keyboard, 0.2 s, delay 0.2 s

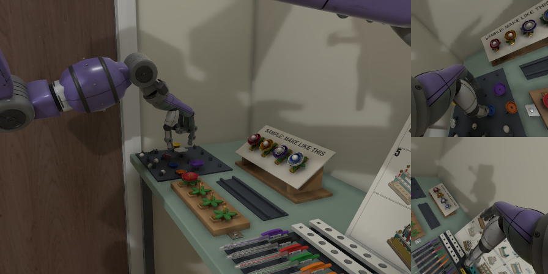R 192 -33 467, 0 100 0, 65 0 76, 96, tips 15 -12 123, 21 106 124, 4 106 125, -13 107 122. L -63 271 908, 1 100 0, -74 1 -68, 32, tips 15 -15 124, 15 -79 126, 7 -44 74, -10 -40 66. Base. Camera 339, 0 27 96, 100 -1 0

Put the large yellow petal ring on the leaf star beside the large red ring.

L> a8 f1 w40 q5
